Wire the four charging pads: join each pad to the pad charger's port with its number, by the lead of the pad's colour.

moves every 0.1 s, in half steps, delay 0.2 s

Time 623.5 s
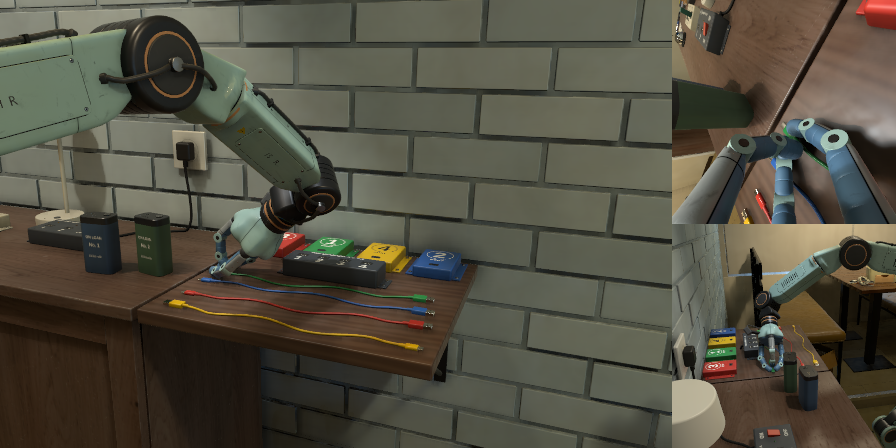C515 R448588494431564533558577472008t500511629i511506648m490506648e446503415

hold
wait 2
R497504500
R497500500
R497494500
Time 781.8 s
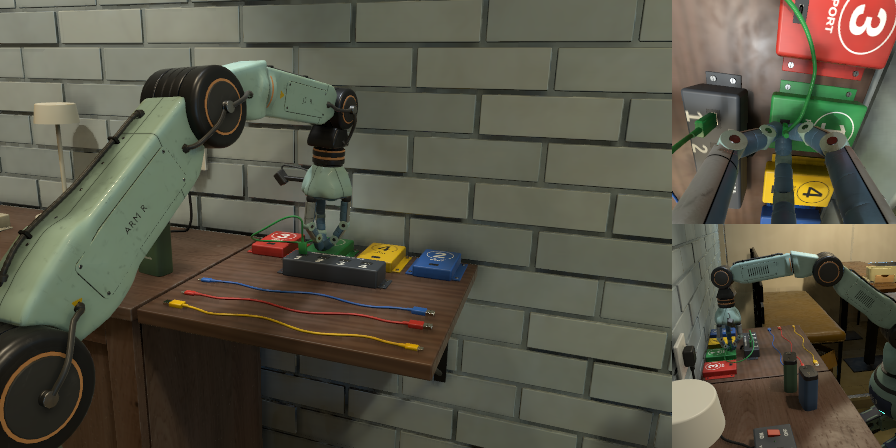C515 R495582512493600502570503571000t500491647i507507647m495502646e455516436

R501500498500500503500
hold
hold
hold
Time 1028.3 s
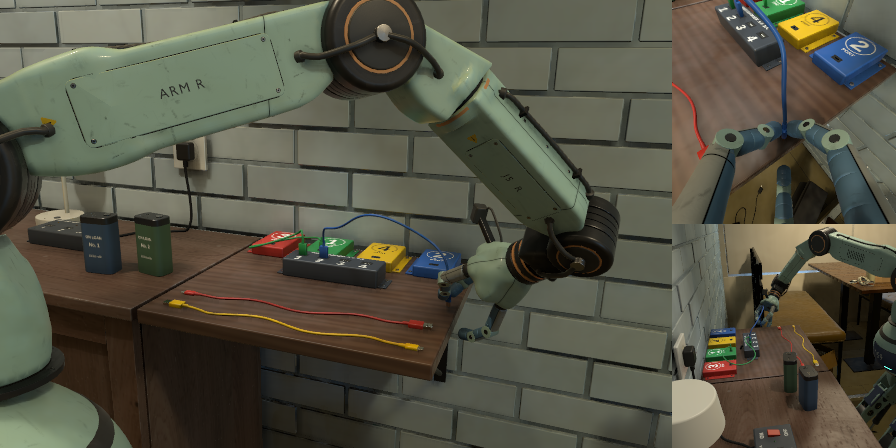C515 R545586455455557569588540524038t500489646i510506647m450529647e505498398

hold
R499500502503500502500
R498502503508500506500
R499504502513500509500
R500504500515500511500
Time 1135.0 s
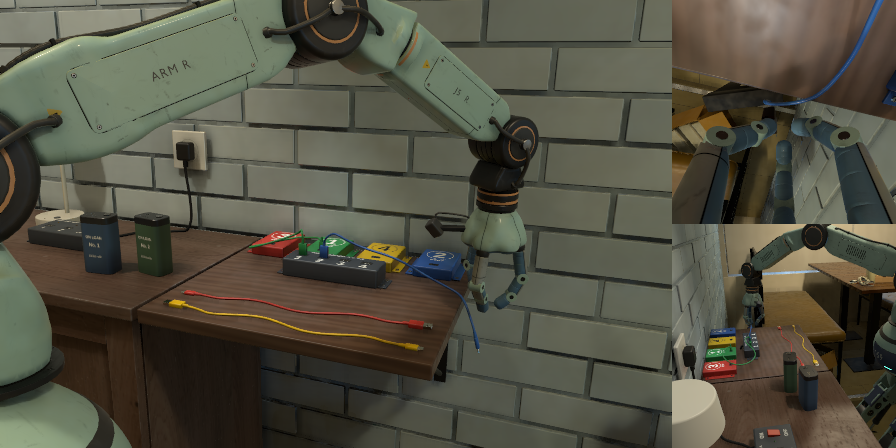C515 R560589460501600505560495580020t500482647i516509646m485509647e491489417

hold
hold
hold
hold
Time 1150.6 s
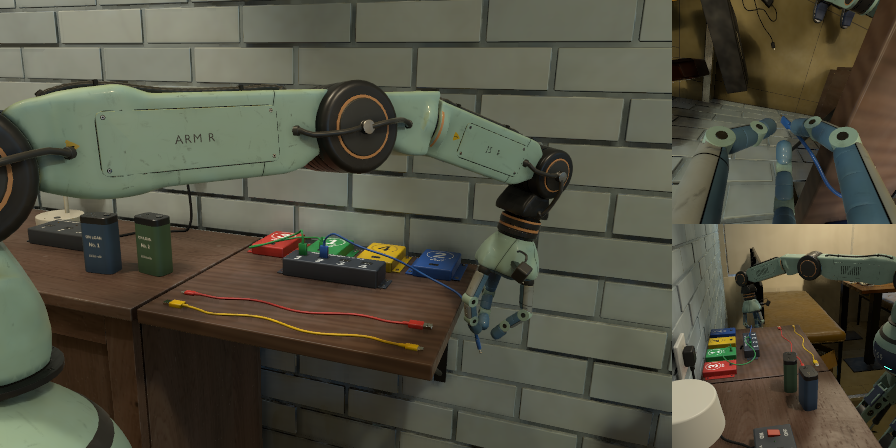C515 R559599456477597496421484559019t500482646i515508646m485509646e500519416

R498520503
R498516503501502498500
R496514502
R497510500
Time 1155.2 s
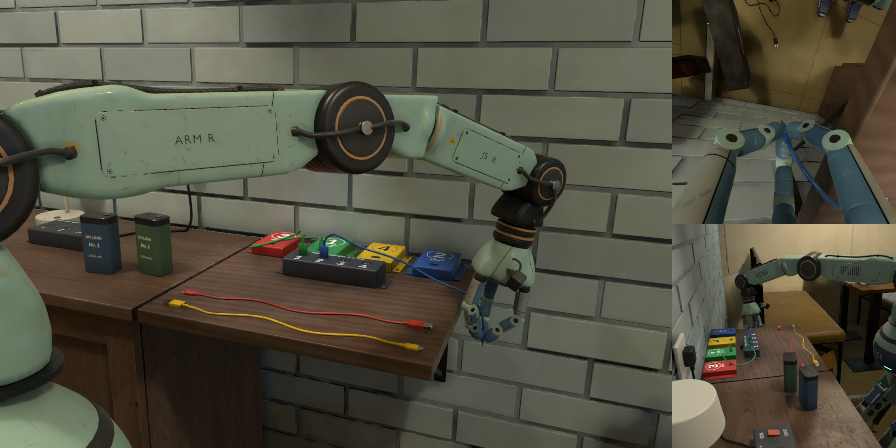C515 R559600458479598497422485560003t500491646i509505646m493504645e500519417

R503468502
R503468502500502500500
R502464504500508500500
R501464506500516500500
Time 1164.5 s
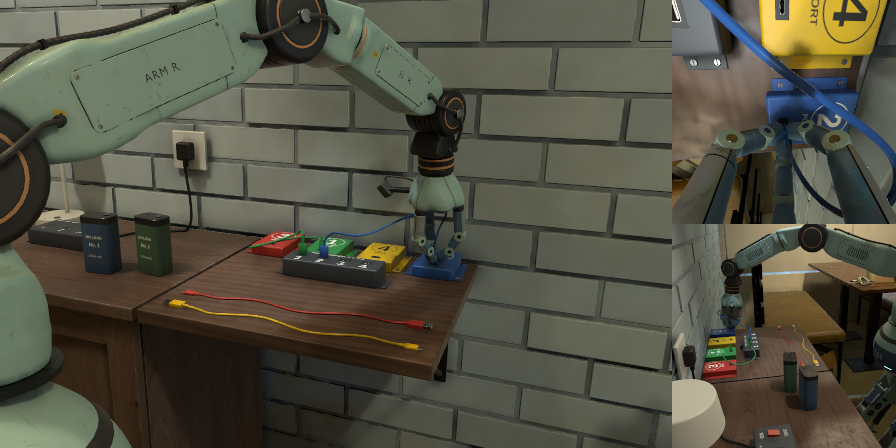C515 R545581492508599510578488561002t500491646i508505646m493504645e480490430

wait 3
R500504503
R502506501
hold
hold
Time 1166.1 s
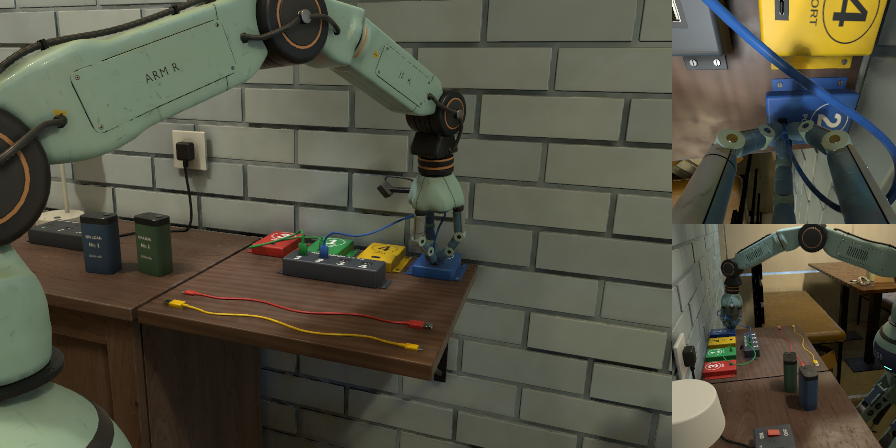C515 R545581492508599510578488561002t500491646i508505646m493503645e480490430

Rt500504498
Rt500502499i497497498m502499499
Rt500498500i501499500m498502501
Rt500496501i504501501m495503502
Rt500496501
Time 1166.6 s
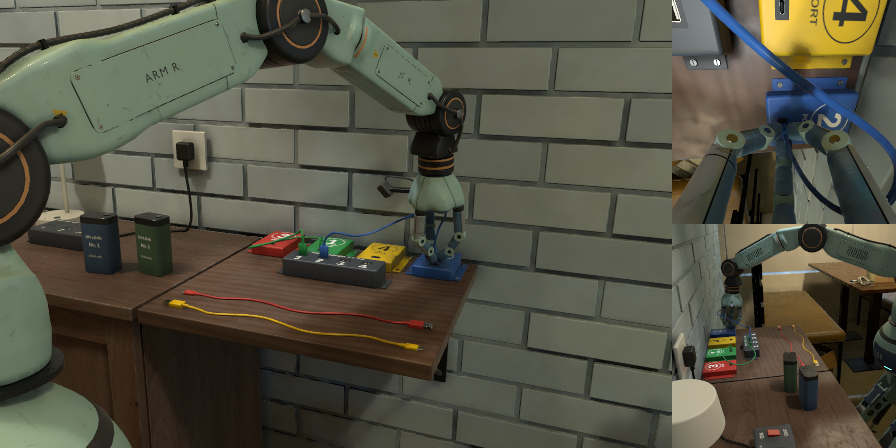C515 R545581492508599510578488561003t500490646i508506646m493504645e480490430

Rt500497500i504501500m496502501
Ri502501500
Ri501500500
hold
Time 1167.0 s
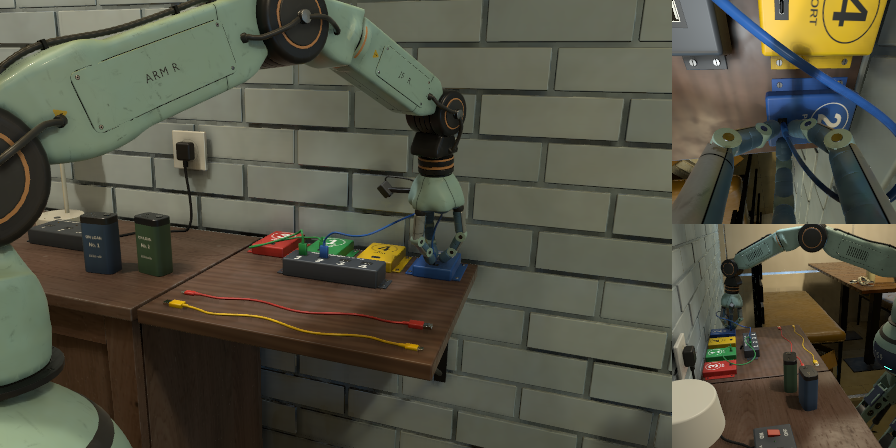C515 R545581492508599510578488561012t500486647i512507647m488507647e480490430

Ri499500500
hold
hold
hold
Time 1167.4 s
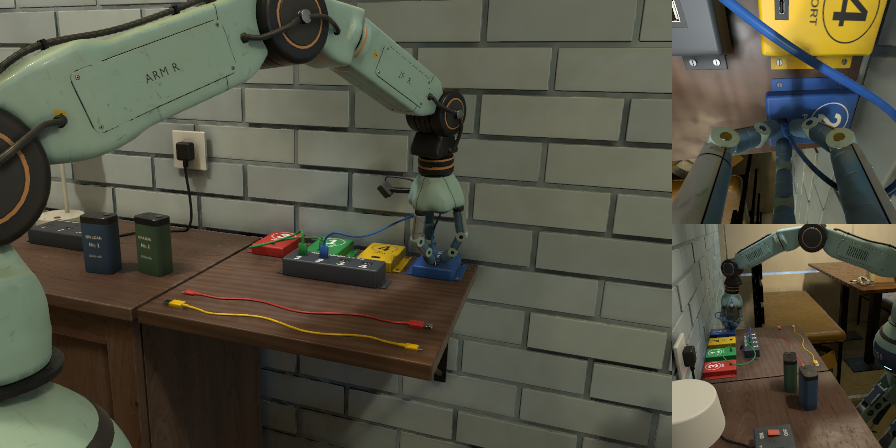C515 R545581492508599510578488561013t500486646i512507647m488507647e480490430

hold
R500498500497500500500
R499496502496500502500
R500496503495500504500
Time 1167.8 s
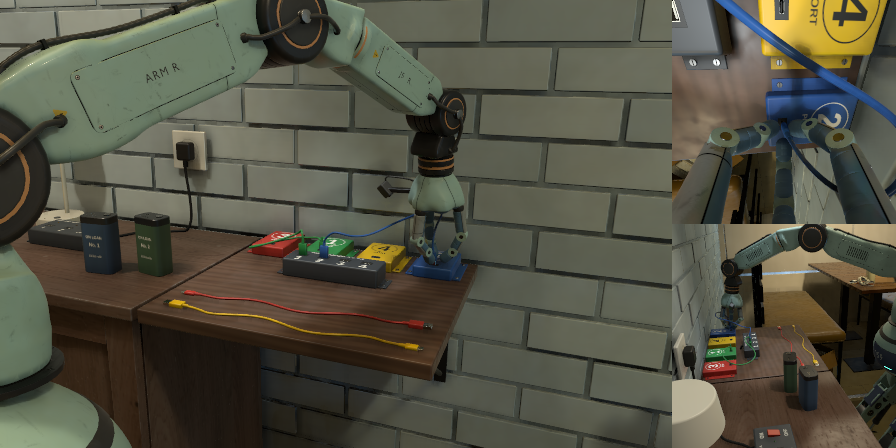C515 R545581492508599510578488561013t500486646i512507647m488507647e480490430

R500494503494500505500
R500492503493500507500
R499494502493500507500
R499494502494500505500
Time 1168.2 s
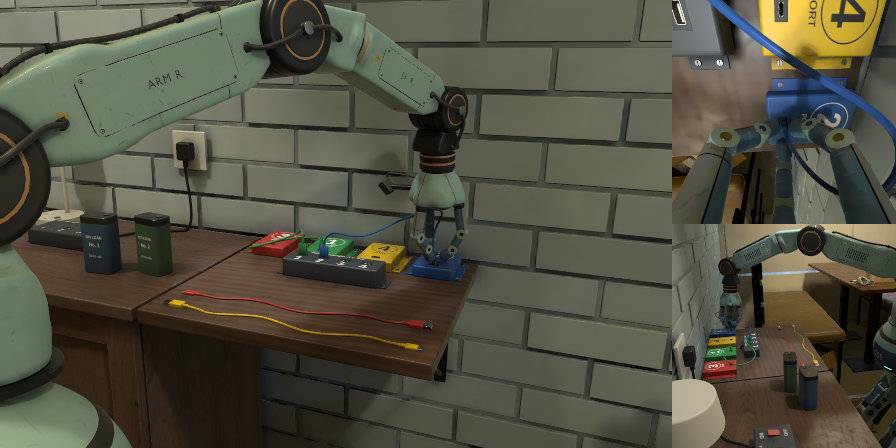C515 R545580493504600506578493562012t500486646i512507647m488507647e482496431

R499494502495500504500
R499496502496500502500
R499498502496500502500
hold
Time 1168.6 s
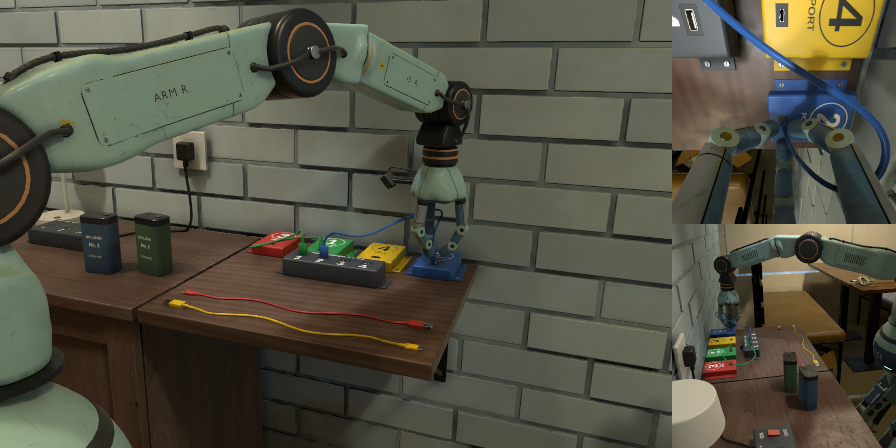C515 R544578493501600501579499562012t500486646i512507647m488507647e483501432

hold
hold
Rt500503500i498498500m503499500
Rt500503498i495497497m505497497
R498500499t500503500i498499500m503499500
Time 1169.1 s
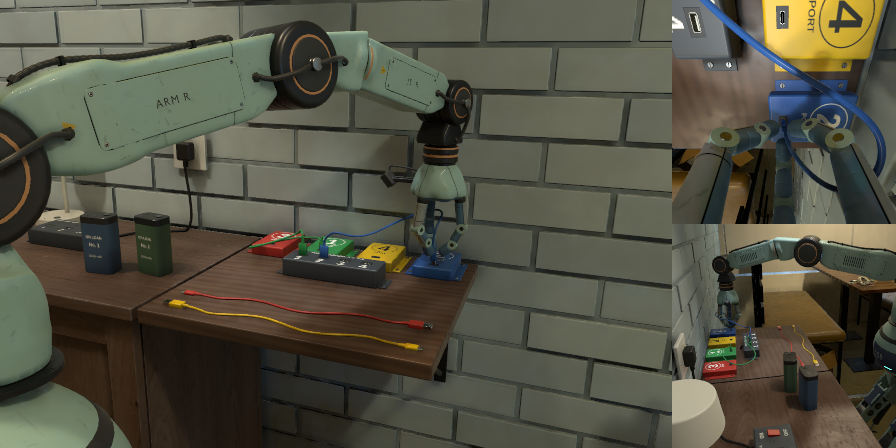C515 R544578493500600500579500562012t500486646i512507647m488507647e483503433

Rt500504498i494497497m506497497
Rt500501501i501500501m499500501
Rt500503498i494497497m505497497
hold
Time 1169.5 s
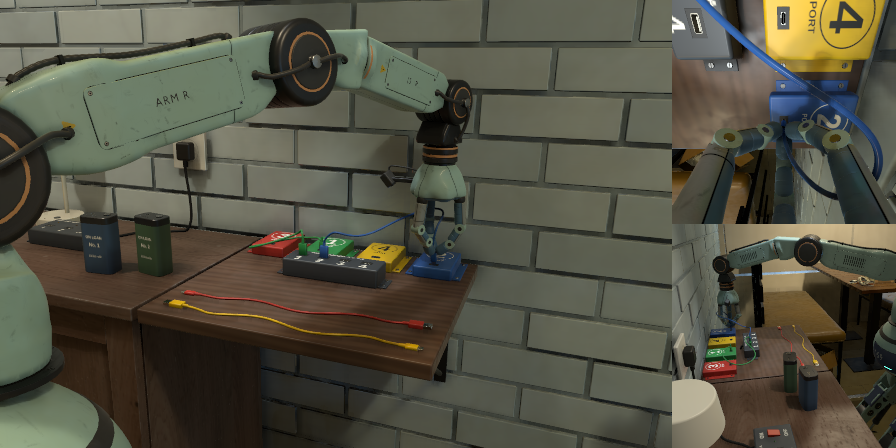C515 R544578493500600500579500562003t500490645i508505645m493504645e483502433

Rt500503498i494497497
R500502500t500503499
R501502498m503498499
R500502497t500504499i494497497m504498499
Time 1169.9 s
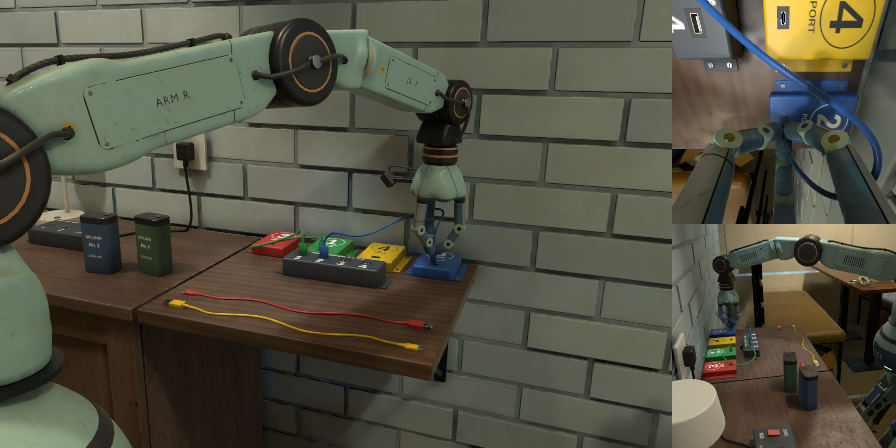C515 R544578493500600500579500562001t500490645i508504645m494503644e483502433

Rt500503499i495497497m503498499
hold
Rt500504498i494496497m503498498
Rm504498498
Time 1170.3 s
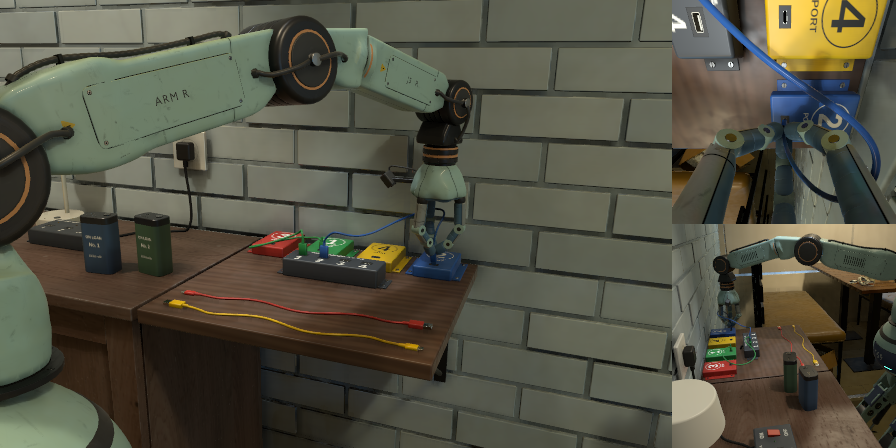C515 R544578492500600500579500562000t500490645i508505646m495503644e483501433

Rt500505498i492495496m505497498
R500504500
Rt500503499i494497497m503498499
Rt500504498
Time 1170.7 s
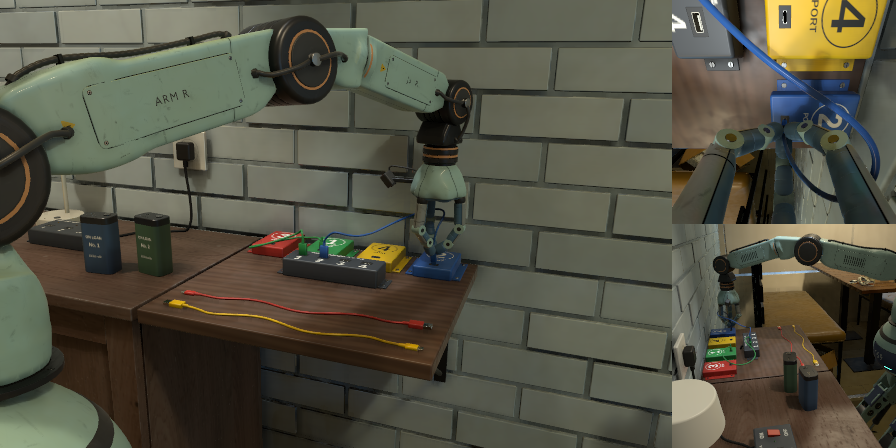C515 R544578492500600500579500562000t500490646i508504646m495503644e483501433

hold
R500506500
hold
hold
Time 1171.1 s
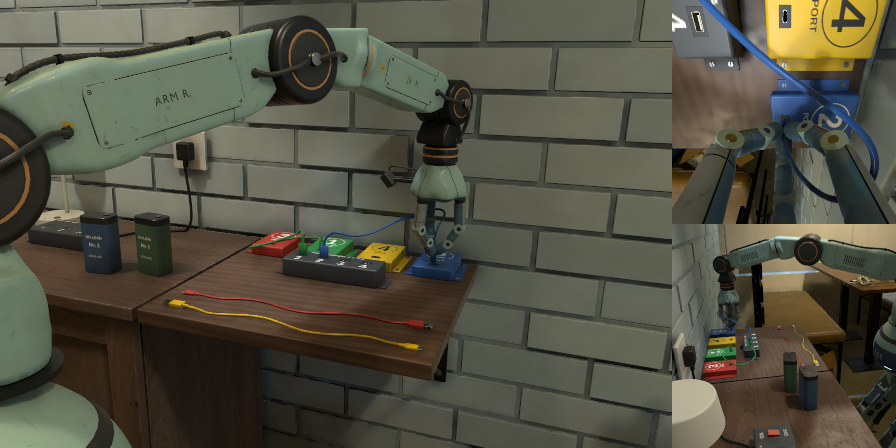C515 R544578492500600500579500562000t500490646i508504646m495503644e483501432

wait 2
R500506500
R502506501
hold
R502508501
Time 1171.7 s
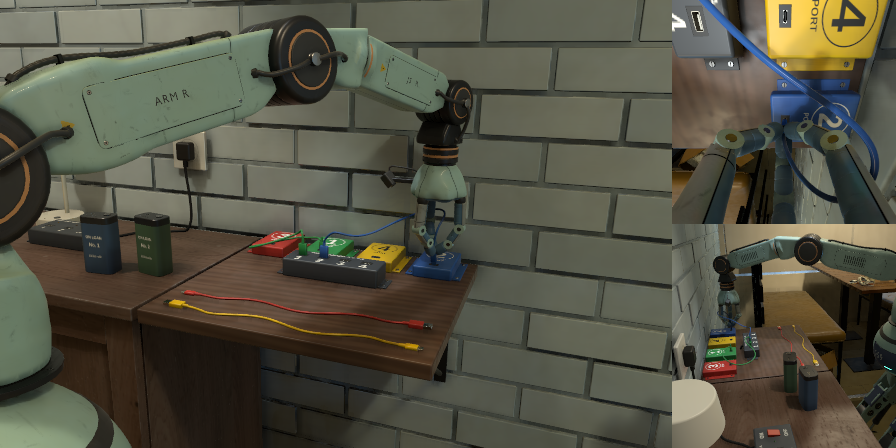C515 R544578492500600500579500562000t500490646i508504646m495503644e483502432

R503508500
hold
hold
hold
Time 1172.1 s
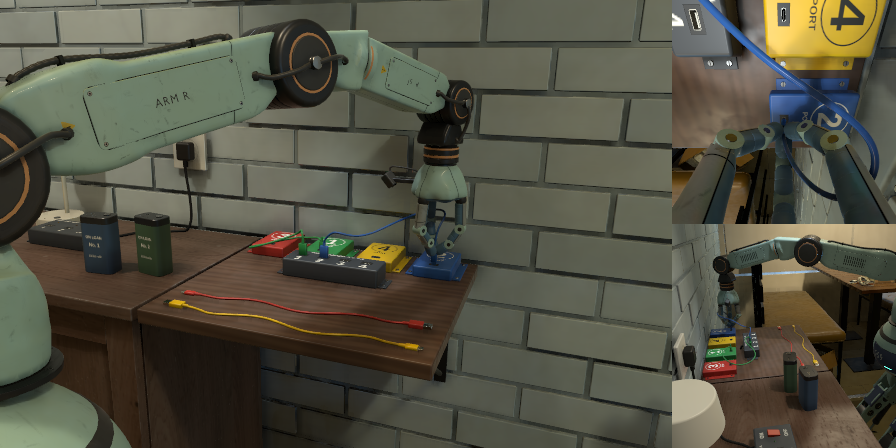C515 R545578492500600500579500562000t500491646i508504646m495503644e483502432

R500508500
hold
R500510500
hold
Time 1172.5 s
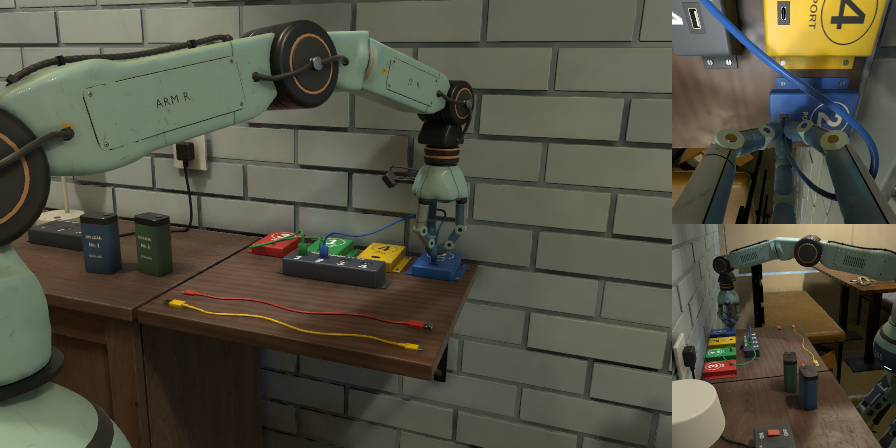C515 R545578492500600500579500562000t500491646i508504646m495503644e484503432

R500512500i494497497
hold
hold
R499512502
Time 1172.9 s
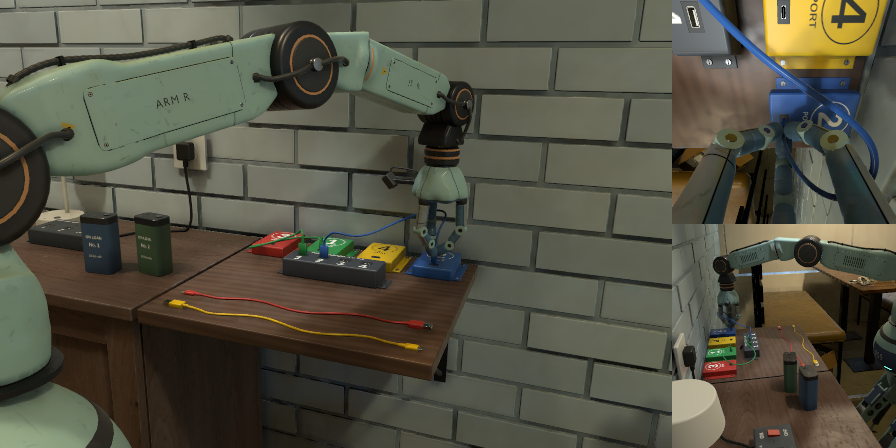C515 R545579492500600500579500562000t500491646i508504646m495503644e484503432

hold
R499514502
hold
R500514500
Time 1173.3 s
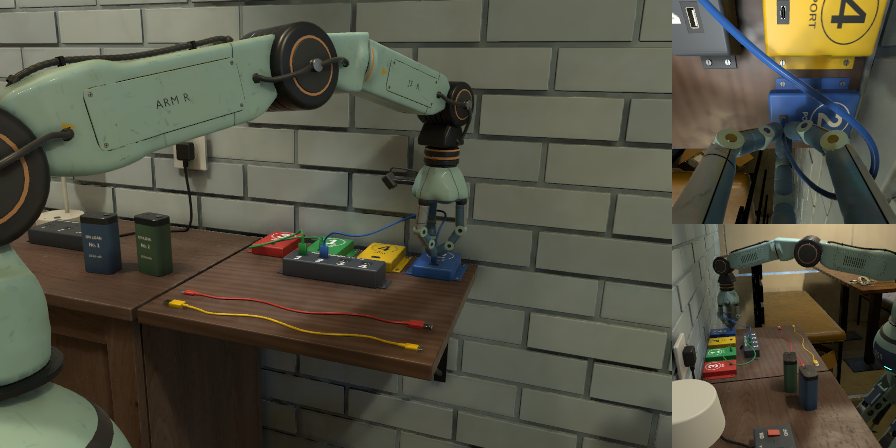C515 R545579493500600500579500562000t500491645i508504646m495503644e484503433

R500516500
hold
hold
R499512502
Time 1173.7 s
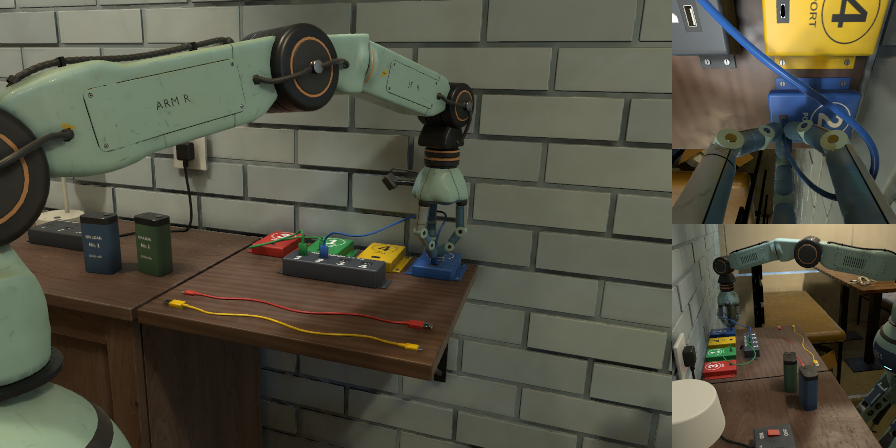C515 R545580493500600500579500562000t500491645i508504646m495503644e484504433

hold
R500512500
hold
hold
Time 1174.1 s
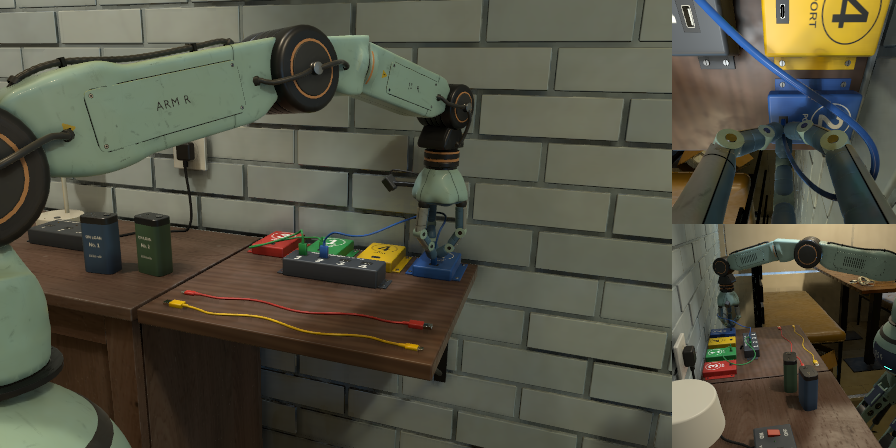C515 R545580493500600500579500562000t500491645i508504646m495503644e484504433

hold
R498514499
hold
hold
R500516500
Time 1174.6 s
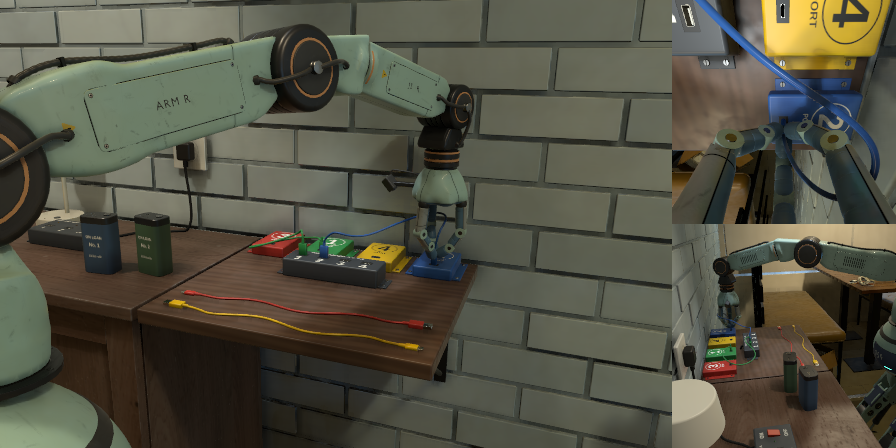C515 R545580492500600500579500562000t500491645i508504646m495503644e484503433

hold
hold
R500514500
R498512499
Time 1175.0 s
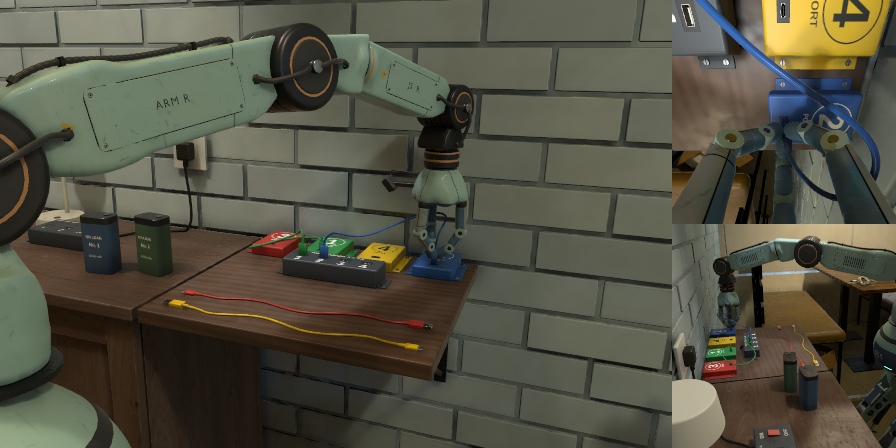C515 R545580492500600500579500562000t500491645i508504646m495503644e484503433

R498510499
R499508502
R500506500
R500504500
hold
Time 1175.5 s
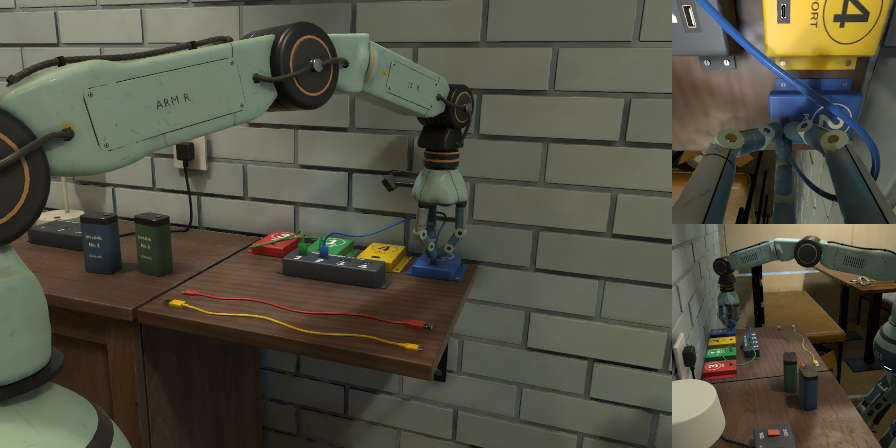C515 R545580493500600500579500562000t500491645i508504646m495503644e484503433

hold
Rt500502499i496498498m502499499
Rt500496500i502501499m495503501
Rt500489501i509506501m488507502
Rt500487501i512507501m486508502
Ri511507502m488507502
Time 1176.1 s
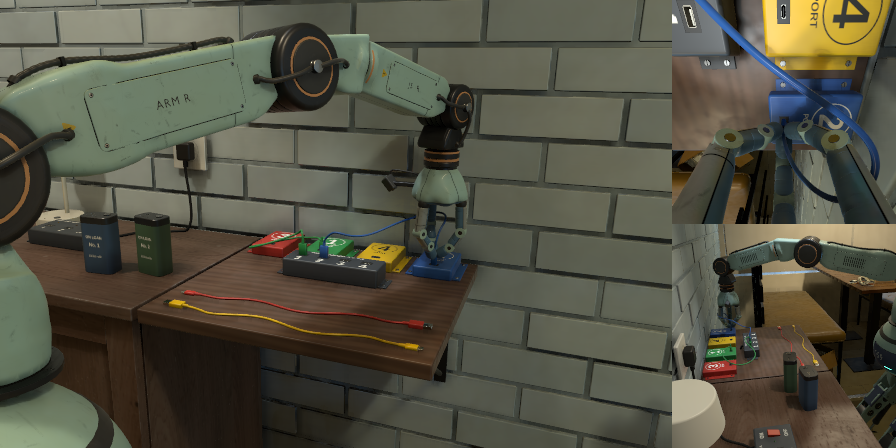C515 R545580492500600500579500562007t500487646i509505645m491505645e484503433

Ri506503501m494504501
hold
hold
hold
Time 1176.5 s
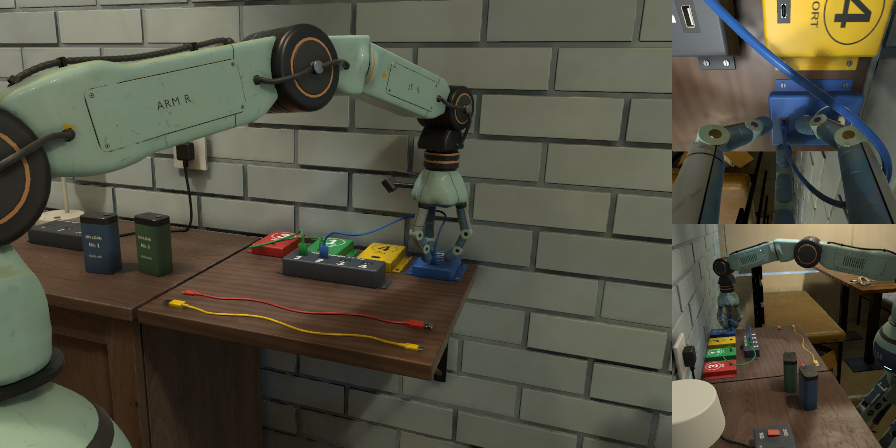C515 R545580492500600500579500562030t500477646i520511647m480512647e484503433

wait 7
R500500500500492500500
R500500500500482500500
R500500500500474500500
R500498500500466500500
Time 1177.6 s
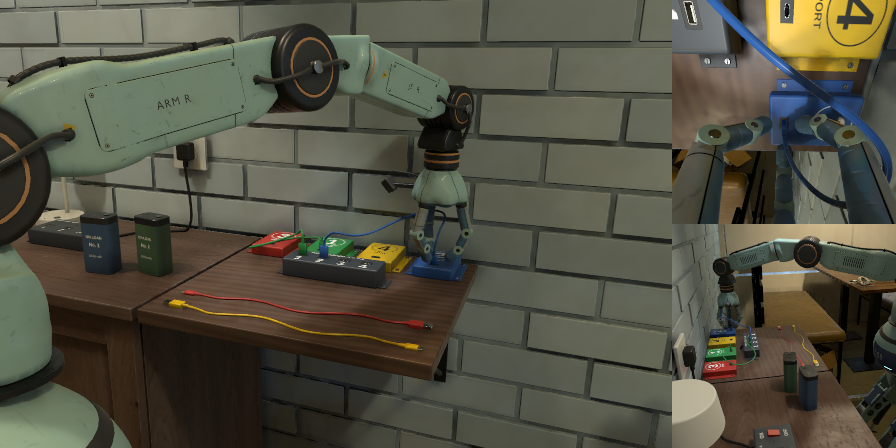C515 R545580492500600500574500567030t500477646i520511647m480512647e484503433

R500498500500462500500
R500498500500462500500
R500498500500464500500
R500498500500464500500
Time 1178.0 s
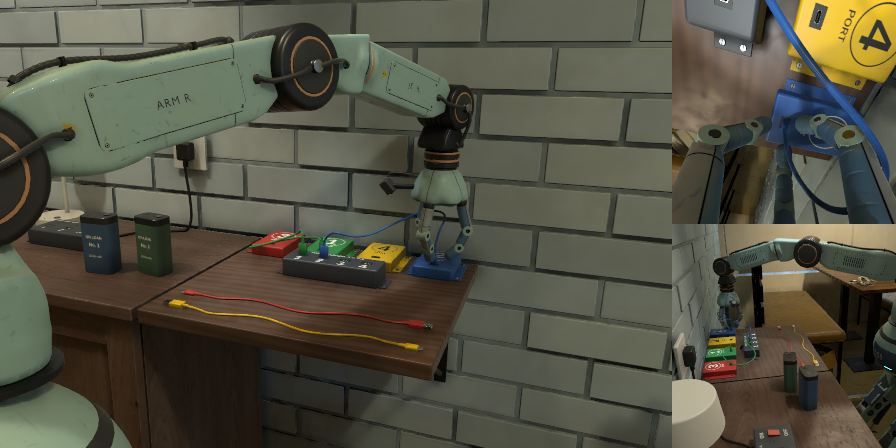C515 R545580492500600500553500585030t500477646i520511647m480512647e484503433

R500498500500464500500
R498496499500464500500
R498496499500464500500
R499498502500464500500
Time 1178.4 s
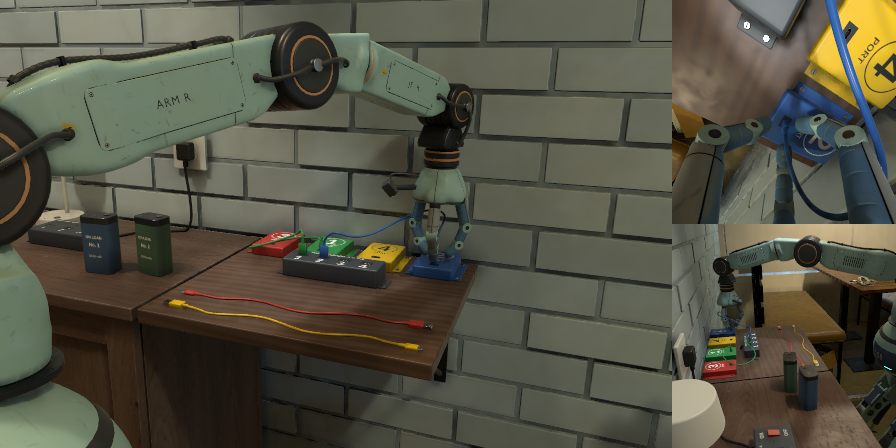C515 R545579492500600500528500596030t500477646i520511647m480512647e483502433

R499500502500464500500
R500498500500464500500
R500498500500462500500
R500498500500464500500
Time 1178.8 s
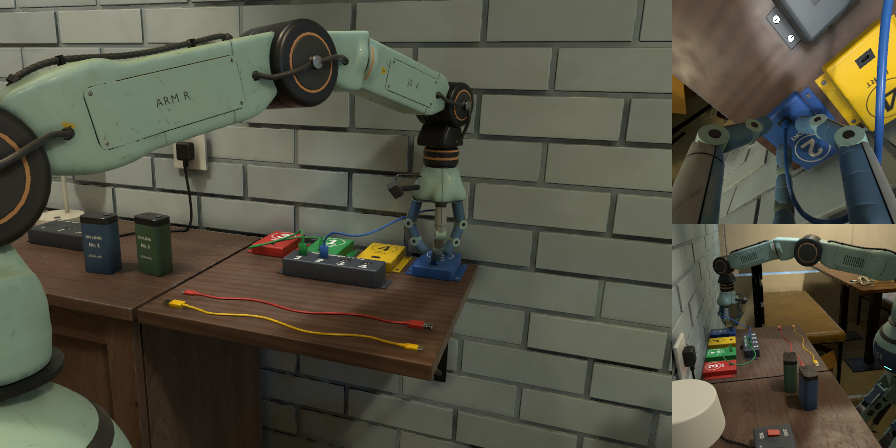C515 R545579493500600500500500600030t500477646i520511647m480512647e483502433

R500498500500464500500
R500498500500464500500
R500498500500464500500
R500498500500464500500
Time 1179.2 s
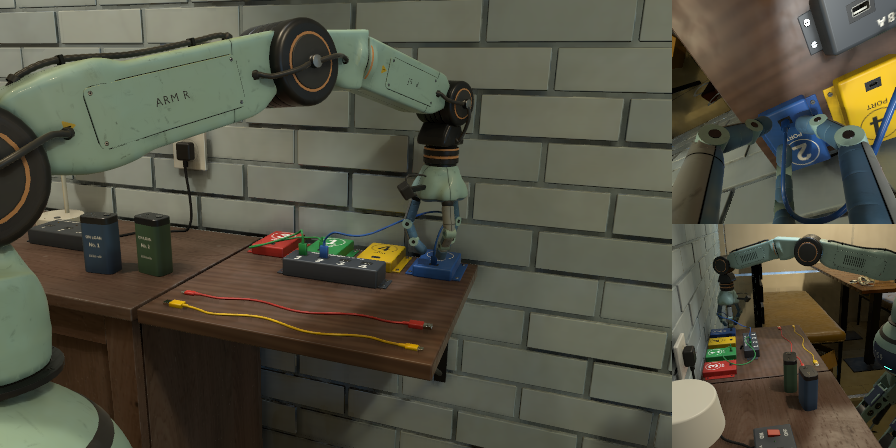C515 R545578493500600500472500596030t500477646i520511647m480512647e483502432

R500498500500464500500
R500498500500464500500
R498498499500466500500
R498498499500470500500
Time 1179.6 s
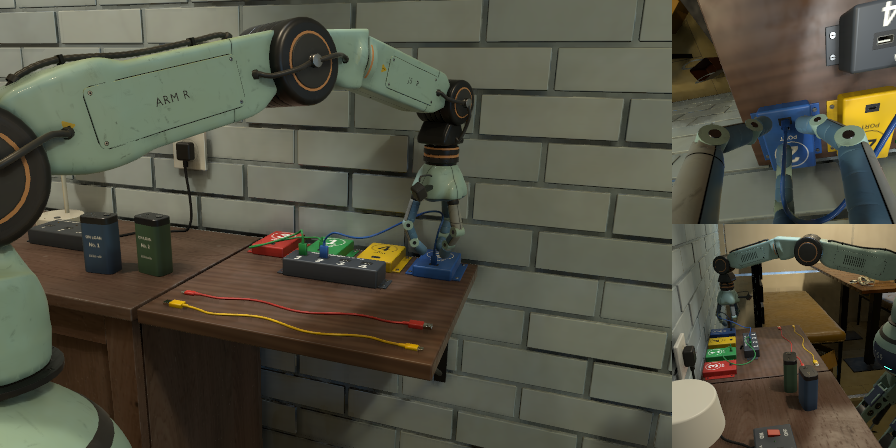C515 R545578493500600500446500584030t500477646i520511647m480512647e483502432

R499498502500478500500
R499498502500484500500
R500500500500492500500
R500500500
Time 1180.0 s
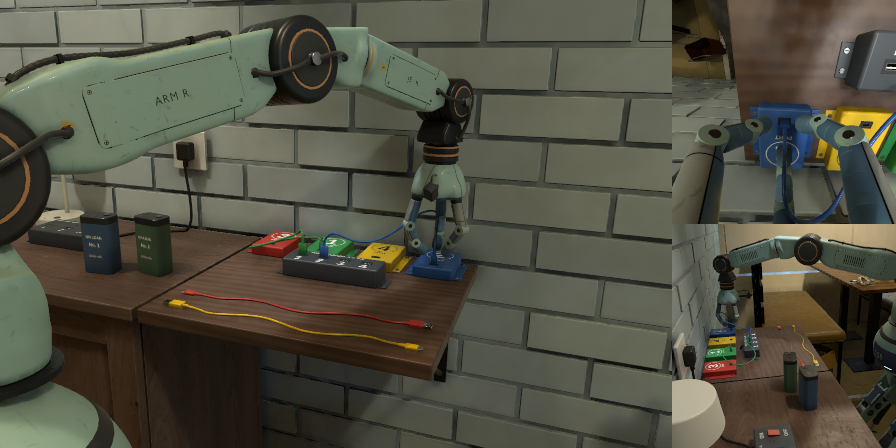C515 R544578493500600500432500573030t500477646i520511647m480512647e483501432

hold
hold
R500488500
R500476500
R500462500
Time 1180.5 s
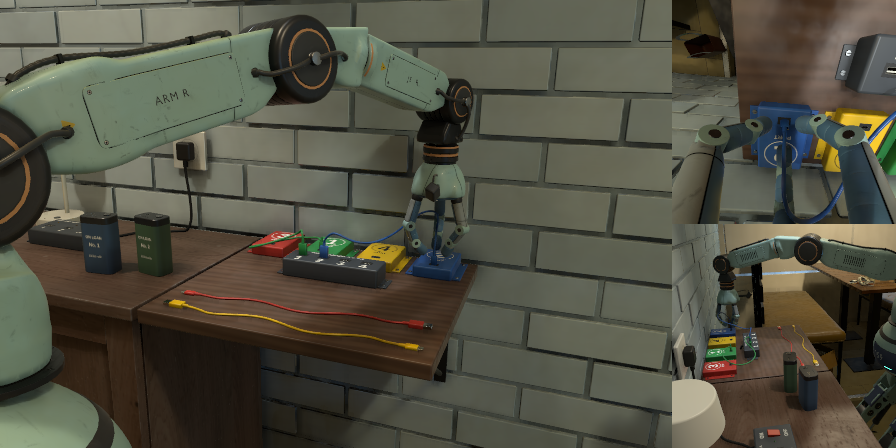C515 R544577493500600500431500573030t500477646i520511647m480512647e483501432

R500454500
R501450496
R500450490
R500452483
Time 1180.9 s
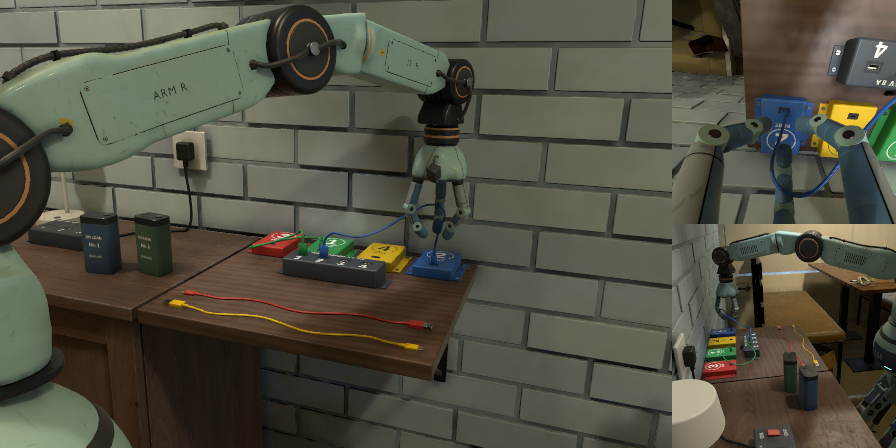C515 R544567492500600500431500573030t500477646i520511647m480512647e482497431

R502454477
R503458475
R503464475
R504472478m500499500
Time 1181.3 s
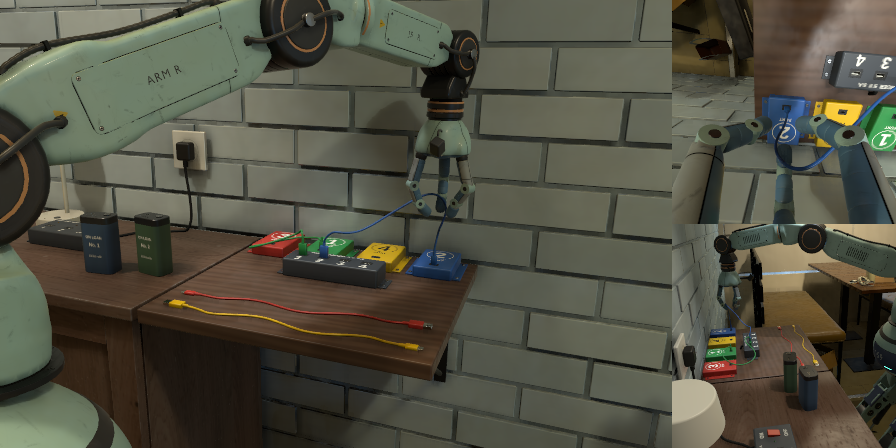C515 R545557488500600500431500573030t500477646i520511647m480512647e481489428

R503478482
hold
R500498497
hold
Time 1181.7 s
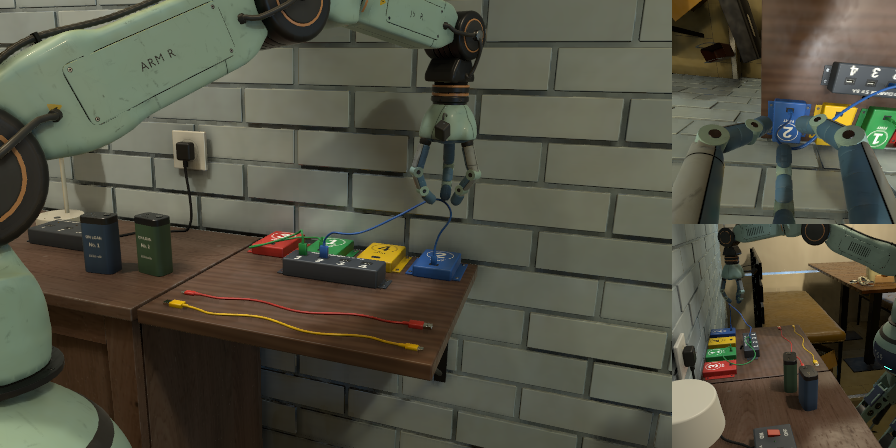C515 R545553484500600500431500573030t500477646i520511647m480511647e481484426

hold
hold
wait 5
R498500486498496499500
R494500471496492495500
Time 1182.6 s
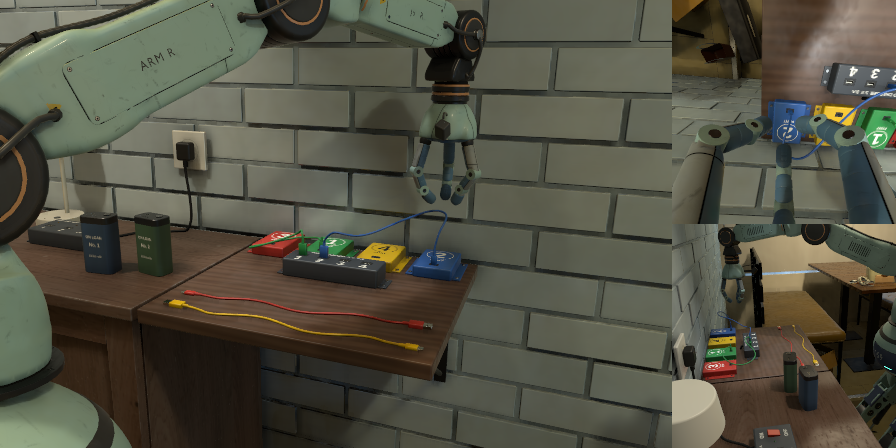C515 R545553484500600500431500573030t500477646i520511647m480511647e481484426

R490502456494488491500
R487508446492486487500
R485512445492484487500
R484514447492484487500
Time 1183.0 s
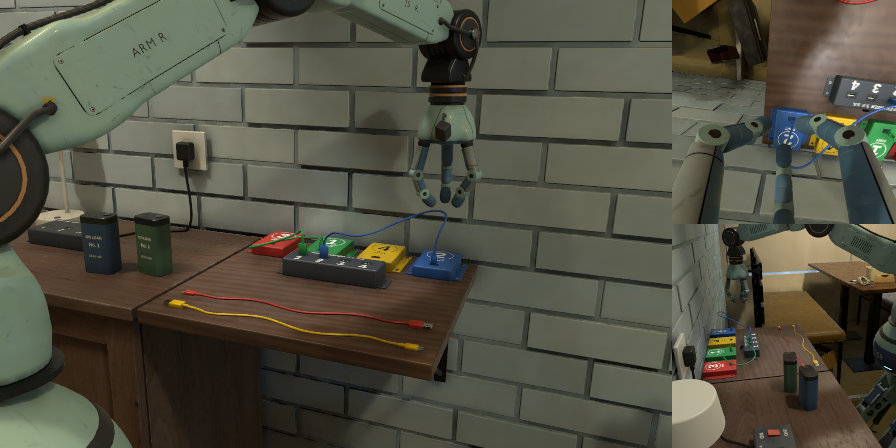C515 R544553477505600497427505568030t500477646i520511647m480511647e475472422

R487516446491484486500
R486518448491484486500
R485520449491486489500
R485522449491486489500
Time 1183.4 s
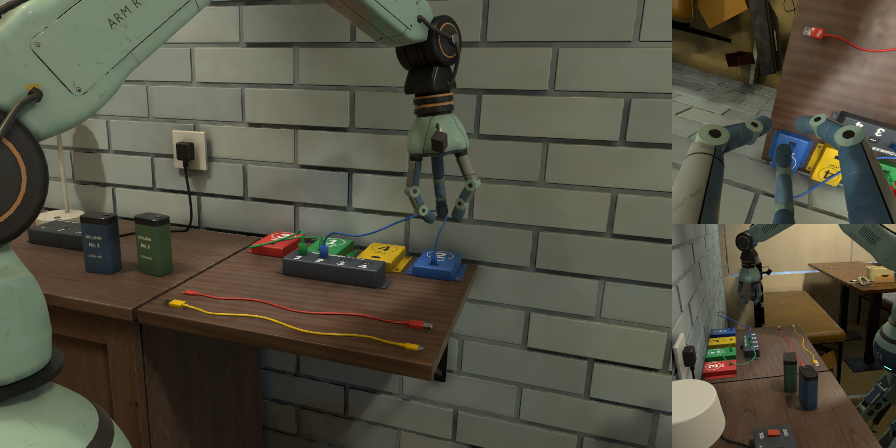C515 R541557464516598493420517557030t500477646i520511647m480511647e468461417

R480528446491484486500
R474532447491484486500
R470536449491484486500
R471538452492484487500
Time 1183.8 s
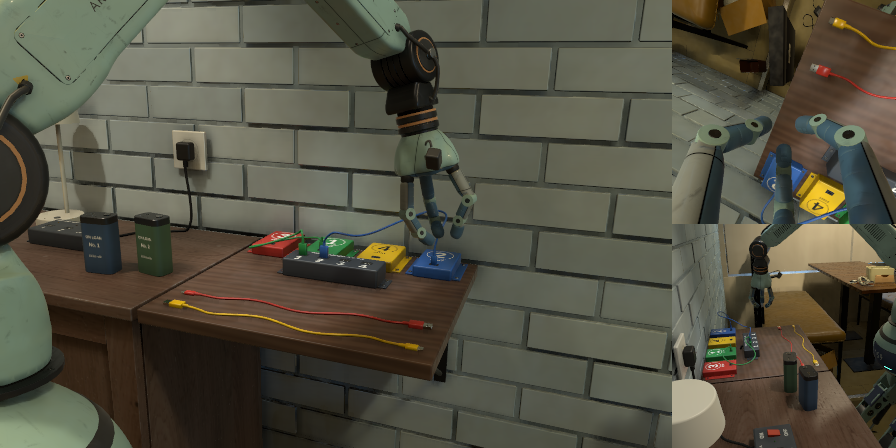C515 R537562453527596489416529546030t500477646i520511647m480511647e463455414

R473542456492484487500
R475544462491486486500
R480544476491486489500
R489540487493488490500
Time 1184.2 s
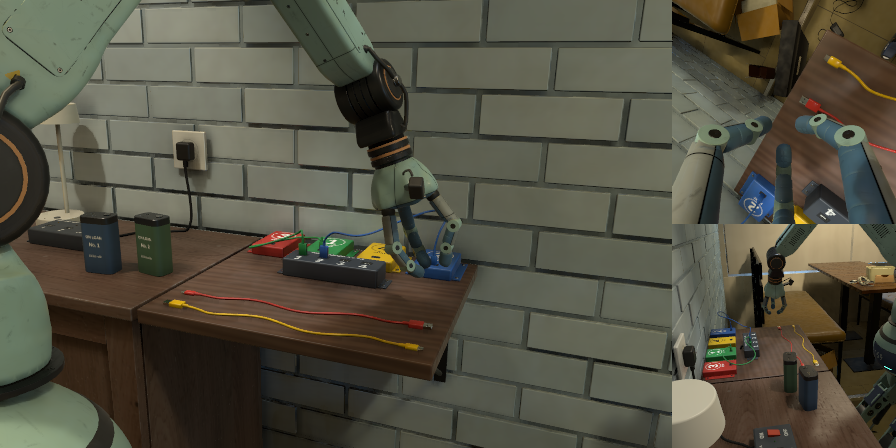C515 R532571442538592487415540534030t500477646i520511647m480511647e459452413

R496534495
R498526499498498499500
R500514500
hold
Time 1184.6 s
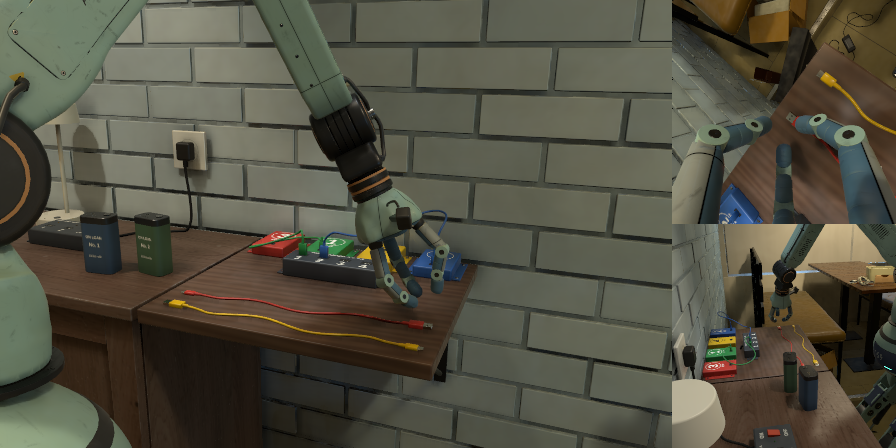C515 R530579440544589486415546526030t500477646i520511647m480511647e461455416

hold
R500508500i499499500m501500500
R500518500t500503499i494497498m505497498
R499520502501500498500t500502500i498499500m502499500
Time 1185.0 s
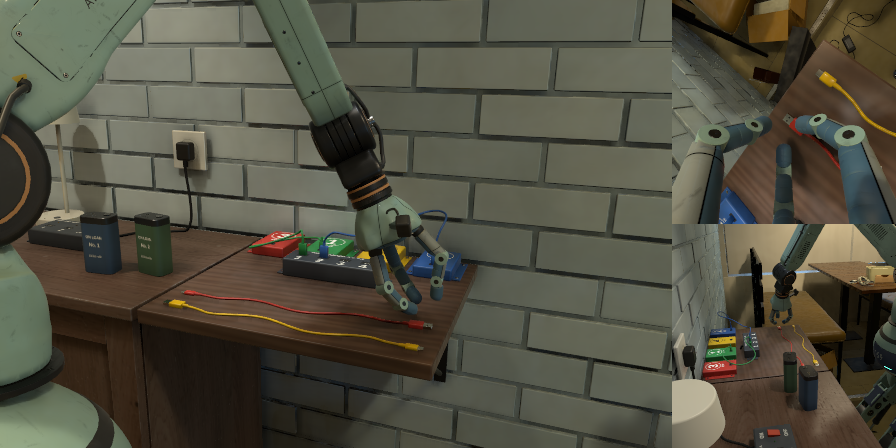C515 R530580440544589486415546526030t500477646i520511647m480511647e461456416

R497518500t500503499i496498498m504498498
R498518499t500499500i501501500m499501500
R501518498t500500501m499501501
R500512500t500500501i502501501
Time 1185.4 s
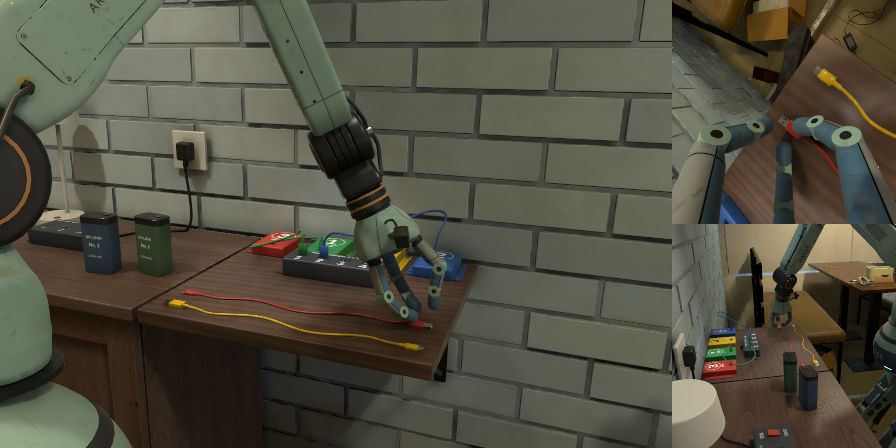C515 R529585440545588486416547526023t500480646i516509646m484509646e463458418

hold
hold
hold
R501502498t500501500m501499500
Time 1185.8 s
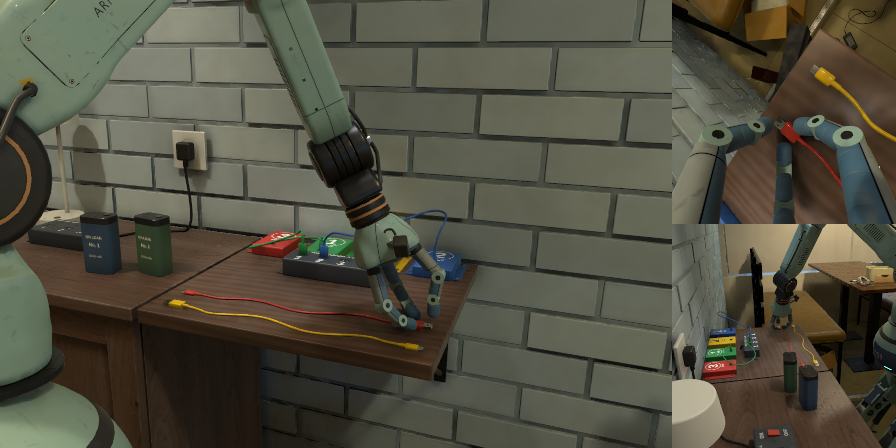C515 R529587440545588486416547526026t500479647i518510646m482511647e463459419

R503502500t500504498i496497498m505497497
R503504500t500503500i498499500m503498500
R503504500t500503499i496498499m504498498
Rt500504498i494497497m506496497
Rt500501500i499500500m501499500
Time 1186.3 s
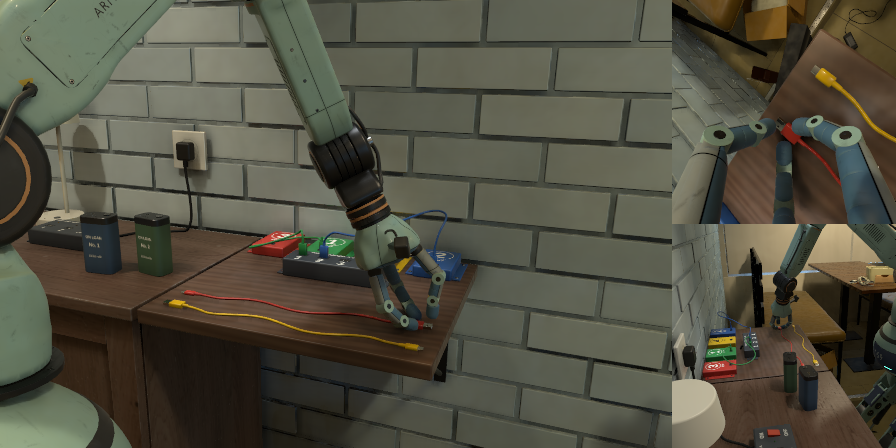C515 R530587440545588486416547526019t500483646i516509646m485509646e464459419

Rt500502499i496498498m504498498
Rt500503499i494497497m506498497
Ri494497498m506497498
Rt500504499i492497497m508497497
